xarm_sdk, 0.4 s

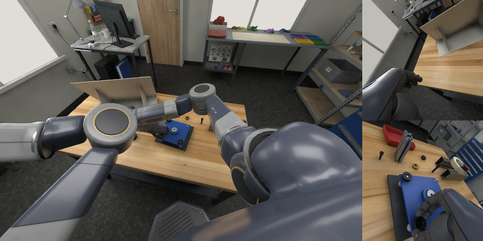R 491 -128 865, 0 0 -100, -2 -100 0, 21, tips 15 28 124, 24 63 125, 6 64 125, -10 40 64, -21 39 58. L 468 275 1120, 0 0 -100, -100 -1 0, 96, tips 15 12 123, 21 -106 124, 4 -106 125, -13 -107 122, -28 -104 102. Base. Head -30 50. Camera 102 -39 1438, 56 -32 -76, -50 -87 0
right.set_servo_cartesian([490.7, -128.5, 865.1, 179.8, -0.2, -1.3])
right.set_gripper_position(188)
right.move_thumb(15.1, 27.5, 124.0)
right.move_index(23.7, 63.2, 125.2)
right.move_middle(6.2, 64.2, 125.2)
right.move_ring(-9.8, 40.2, 64.0)
right.move_little(-21.1, 38.7, 58.0)
left.set_servo_cartesian([467.6, 275.0, 1119.9, 179.8, 0.0, -89.4])
left.set_gripper_position(850)
left.move_thumb(15.1, 12.0, 123.1)
left.move_index(21.1, -105.7, 124.2)
left.move_middle(4.0, -106.2, 125.3)
left.move_ring(-12.5, -106.9, 121.5)
left.move_little(-28.1, -104.4, 102.2)
base.move(0.0, 0.0, 0.0)
head.move(-29.7, 49.6)

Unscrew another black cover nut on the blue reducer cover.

right.set_servo_cartesian([491.5, -129.1, 865.6, 179.9, 0.0, 32.9])
right.set_gripper_position(55)
right.move_thumb(16.2, 38.6, 121.8)
right.move_index(23.1, 57.9, 123.6)
right.move_middle(6.3, 57.3, 123.1)
right.move_ring(-9.7, 40.1, 59.5)
right.move_little(-20.1, 39.7, 55.0)
base.move(0.0, 0.3, 0.0)
